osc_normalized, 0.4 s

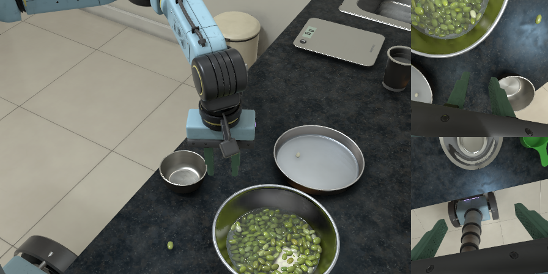R 399 -159 1150, 0 0 -100, 0 -100 0, 110. L 510 311 952, 6 3 -100, -90 -43 -7, 32. Camera 776 -208 1595, -36 62 -70, 86 51 1

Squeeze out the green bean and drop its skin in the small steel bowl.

[0.000, 0.000, 0.000, 0.000, 0.000, 0.000, -1.00, -0.129, -0.553, -0.082, -0.032, 0.063, 0.235, 0.42]
